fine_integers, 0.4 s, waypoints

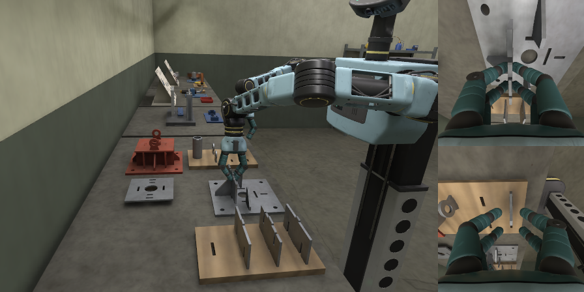R 360 -362 96, 0 23 -97, -100 1 0, 27, tips 19 -22 131, 19 22 131, -19 22 131, -19 -22 131. L 483 1 81, 2 21 -98, -100 2 -2, 0, tips 19 7 130, 19 -9 131, -19 -9 131, -19 7 130. Base. Camera 659 820 498, -14 -93 -35, -99 14 3
36049,-36193,9650,-20858,21056,2467,2732,1864,-2173,13136,1857,2179,13069,-1857,2206,13085,-1857,-2184,13122,48267,74,8138,-20819,21220,2018,0,1863,684,13035,1857,-868,13089,-1857,-854,13084,-1857,711,13039,0,0,0

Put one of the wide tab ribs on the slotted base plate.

36029,-36207,9653,-20855,21054,2465,2764,1864,-2168,13140,1857,2258,13151,-1857,2236,13093,-1857,-2176,13126,48262,9,7369,-20807,21213,2005,0,1857,-1507,11782,1857,2425,10793,-1857,2352,10923,-1857,-2309,10993,8,19,-1
